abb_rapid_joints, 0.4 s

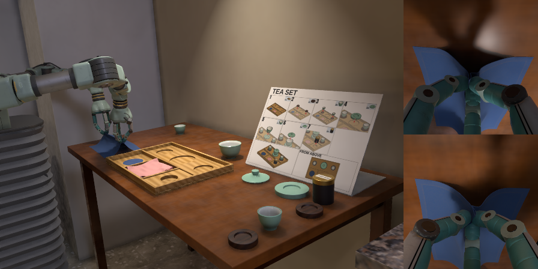R joints 100 25 -111 93 -97 73 72, 524 -68 64, 0 21 -98, -87 49 11, 0, tips 0 -8 148, 6 6 148, -5 5 149. L joints 96 37 -105 95 -102 81 62, 529 151 64, 0 -21 -98, 86 49 -11, 0, tips 0 6 147, 7 -6 148, -7 -1 148. Torso joints 303. Base. Camera -27 -1546 442, 53 81 -24, 82 -56 -7
T_ROB_R: MoveAbsJ [99.6,25.3,-110.6,93.0,-96.6,73.4,72.2], vmax, fine, tool0;
T_ROB_R: g_MoveTo 0.0;
T_ROB_R: Set_thumb [0.0,-7.8,147.9];
T_ROB_R: Set_index [6.1,5.5,148.0];
T_ROB_R: Set_middle [-5.1,5.5,148.7];
T_ROB_L: MoveAbsJ [96.0,36.7,-105.0,94.7,-102.3,80.7,62.2], vmax, fine, tool0;
T_ROB_L: g_MoveTo 0.0;
T_ROB_L: Set_thumb [0.0,6.0,146.8];
T_ROB_L: Set_index [7.5,-6.3,148.2];
T_ROB_L: Set_middle [-6.8,-0.7,147.8];
Set_torso [303.4];
Set_base [0.0,0.0,0.0];

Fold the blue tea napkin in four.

T_ROB_R: MoveAbsJ [103.4,27.1,-109.6,98.6,-96.2,75.6,75.1], vmax, fine, tool0;
T_ROB_R: Set_thumb [0.0,3.1,142.0];
T_ROB_R: Set_index [-5.9,-3.4,140.1];
T_ROB_R: Set_middle [8.6,-4.5,139.9];
T_ROB_L: MoveAbsJ [100.8,38.7,-105.9,100.6,-100.6,81.9,65.2], vmax, fine, tool0;
T_ROB_L: Set_thumb [0.0,-2.8,141.9];
T_ROB_L: Set_index [-5.5,3.6,140.2];
T_ROB_L: Set_middle [7.1,4.1,139.9];
Set_torso [301.7];
Set_base [0.0,0.1,0.0];
